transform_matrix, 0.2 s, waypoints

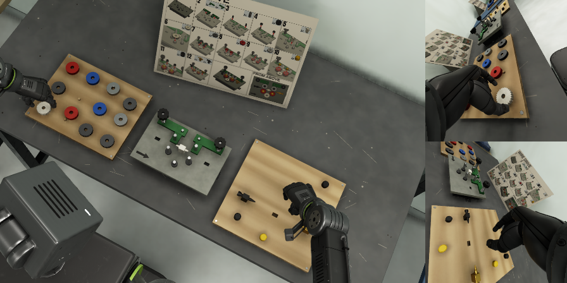R 449 -362 148, 0 0 -100, 71 70 -1, 11, tips 13 23 104, 13 56 106, 5 36 63, -8 34 55, -18 33 50. L 414 370 28, 1 -2 -100, -42 91 -2, 31, tips 13 -9 105, 13 -70 105, 5 -37 63, -8 -34 56, -17 -33 50. Base. Camera 34 -251 1396, 35 10 -93, 46 -89 8
right matrix: -0.704 0.710 -0.005 0.449 0.710 0.704 -0.003 -0.362 0.001 -0.005 -1.000 0.148; gripper: 0.011; thumb: 0.013 0.023 0.104; index: 0.013 0.056 0.106; middle: 0.005 0.036 0.063; ring: -0.008 0.034 0.055; little: -0.018 0.033 0.050
left matrix: -0.905 -0.425 0.006 0.414 -0.425 0.905 -0.024 0.370 0.005 -0.024 -1.000 0.028; gripper: 0.031; thumb: 0.013 -0.009 0.105; index: 0.013 -0.070 0.105; middle: 0.005 -0.037 0.063; ring: -0.008 -0.034 0.056; little: -0.017 -0.033 0.050
base: 0.000 0.000 0.000

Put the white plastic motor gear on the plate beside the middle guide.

right thumb: 0.012 0.023 0.104; middle: 0.005 0.037 0.062
left matrix: -0.904 -0.427 0.006 0.414 -0.427 0.904 -0.023 0.370 0.004 -0.023 -1.000 0.014; gripper: 0.032; middle: 0.006 -0.037 0.062; ring: -0.009 -0.034 0.056
